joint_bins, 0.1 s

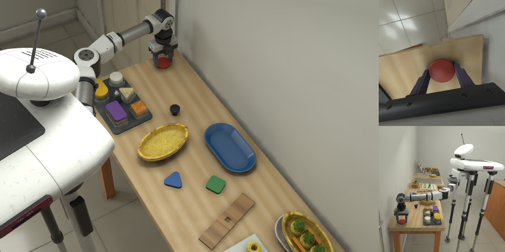R joints -57 92 93 60 86 88 98, 826 299 18, 0 0 -100, 98 -19 0, 59. Torso joints 598. Base. Camera -113 -763 1418, 45 42 -79, 73 -69 5

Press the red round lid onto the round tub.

127 132 126 130 126 131 127 104 128 128 128 128
